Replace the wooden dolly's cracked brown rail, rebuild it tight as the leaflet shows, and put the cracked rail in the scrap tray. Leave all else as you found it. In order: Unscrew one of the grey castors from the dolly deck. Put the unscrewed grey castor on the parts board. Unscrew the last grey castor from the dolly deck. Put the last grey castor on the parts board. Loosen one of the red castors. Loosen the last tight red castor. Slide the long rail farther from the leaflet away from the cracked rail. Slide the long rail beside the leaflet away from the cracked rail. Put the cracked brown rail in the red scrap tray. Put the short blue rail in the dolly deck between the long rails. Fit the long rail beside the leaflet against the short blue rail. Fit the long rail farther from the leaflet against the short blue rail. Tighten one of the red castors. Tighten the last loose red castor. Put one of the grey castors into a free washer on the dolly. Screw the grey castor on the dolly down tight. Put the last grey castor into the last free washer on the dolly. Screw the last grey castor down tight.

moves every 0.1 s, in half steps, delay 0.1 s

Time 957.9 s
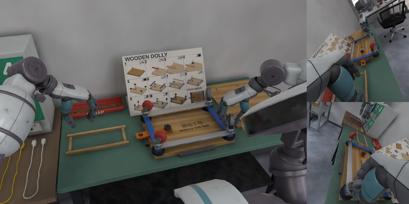C535 R577668452500600500402500521021t520537652i530578654m506579655e709612411 L431642424500600500417501444043t521473653i529410655m505411655e399625309

R504500499500540500500t505525492
R504500499500540500500
R504500499500540500500e502488494
R504500499500542500500
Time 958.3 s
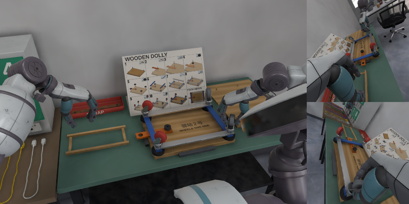C535 R577668452499600500410499544021t519537652i530577654m506580655e711611409 L431642424500600500417500444043t521473653i529410655m505411655e399625309

R504500499501542498500
R505500497501540498500t507525492
R503500497500540500500
R503500497500542500500
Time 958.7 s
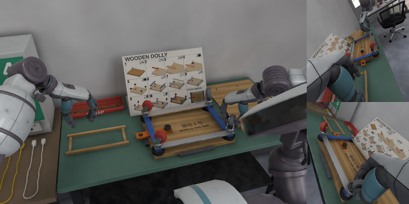C535 R577668452499600500428500569021t518538652i530577654m506580655e710609410 L431642424500600500417500444043t521473653i529410655m505411655e399625309

R503500497501542498500t510524492m500487495e487486515
R503500497501538498500
R503500497501526498500
hold
